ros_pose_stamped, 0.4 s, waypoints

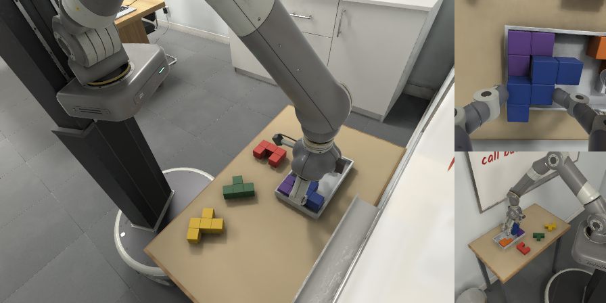R 625 -101 69, 1 5 -100, 39 92 5, 53, tips 0 -39 175, 30 95 176, 0 37 177, -30 94 176. Base. Camera 595 -503 646, -28 62 -74, 95 28 -12
pose: {position: {x: 0.6248, y: -0.1013, z: 0.0687}, orientation: {x: 0.201, y: 0.979, z: 0.026, w: 0.001}}
gripper: {position: 0.0525}
thumb: {thumb_x: 0.0000, thumb_y: -0.0388, thumb_z: 0.1752}
index: {index_x: 0.0303, index_y: 0.0948, index_z: 0.1763}
middle: {middle_x: 0.0000, middle_y: 0.0370, middle_z: 0.1774}
ring: {ring_x: -0.0303, ring_y: 0.0941, ring_z: 0.1764}
base: {forward: 0.0000, left: 0.0000, turn_left: 0.000}

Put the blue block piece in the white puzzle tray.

pose: {position: {x: 0.6230, y: -0.0999, z: 0.0586}, orientation: {x: 0.201, y: 0.979, z: 0.026, w: 0.003}}
gripper: {position: 0.0380}
thumb: {thumb_x: 0.0000, thumb_y: -0.0144, thumb_z: 0.1688}
index: {index_x: 0.0303, index_y: 0.0952, index_z: 0.1760}
middle: {middle_x: 0.0000, middle_y: 0.0009, middle_z: 0.1654}
ring: {ring_x: -0.0303, ring_y: 0.0940, ring_z: 0.1764}
base: {forward: 0.0003, left: 0.0000, turn_left: 0.001}
